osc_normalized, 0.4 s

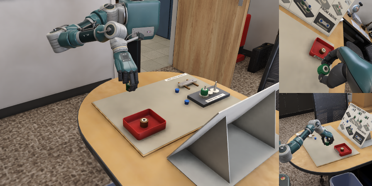R 582 -207 121, 0 0 -100, 99 12 -1, 25, tips 15 25 124, 23 66 125, 6 65 125, -10 41 58, -21 40 53. Base. Camera 1387 -448 566, -82 29 -49, 32 95 1

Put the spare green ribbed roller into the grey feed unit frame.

[0.014, 0.564, -0.003, 0.005, 0.001, 0.136, 0.79, 0.000, 0.000, 0.000, 0.000, 0.000, 0.000, 0.000, 0.000, 0.000, 0.000, 0.000, 0.000, -0.003, 0.006, -0.005, 0.000, 0.000, 0.000]
